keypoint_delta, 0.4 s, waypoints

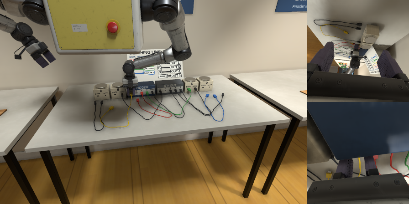R -154 479 1041, 0 100 0, 99 0 16, 26. L -575 241 940, 47 88 7, -15 0 99, 94. Base. Camera 1270, -1 47 88, 100 2 0

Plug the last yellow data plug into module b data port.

R480470470494500505506500495 L499500500 B500500500
